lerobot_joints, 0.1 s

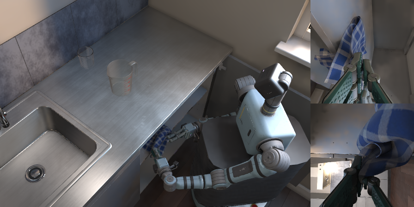R joints -20 4 102 118 -25 -26, 410 -140 581, 92 40 5, 5 1 -100, 2. L joints 35 -7 53 69 -75 2, 509 -63 597, 18 -95 -26, 5 -26 97, 1. Torso joints 47. Camera 675 782 2090, -11 -61 -78, -99 13 4
{"right_j1.pos": -19.9, "right_j2.pos": 4.3, "right_j3.pos": 102.0, "right_j4.pos": 118.2, "right_j5.pos": -25.0, "right_j6.pos": -25.5, "right_grip.pos": 1, "left_j1.pos": 35.1, "left_j2.pos": -7.0, "left_j3.pos": 52.6, "left_j4.pos": 69.0, "left_j5.pos": -74.8, "left_j6.pos": 2.1, "left_grip.pos": 1, "t1.pos": 47.4}

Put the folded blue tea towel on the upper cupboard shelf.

{"right_j1.pos": -21.4, "right_j2.pos": 5.1, "right_j3.pos": 102.5, "right_j4.pos": 123.8, "right_j5.pos": -24.6, "right_j6.pos": -30.1, "right_grip.pos": 0, "left_j1.pos": 35.1, "left_j2.pos": -7.1, "left_j3.pos": 52.8, "left_j4.pos": 69.0, "left_j5.pos": -74.7, "left_j6.pos": 2.2, "left_grip.pos": 0, "t1.pos": 47.4}
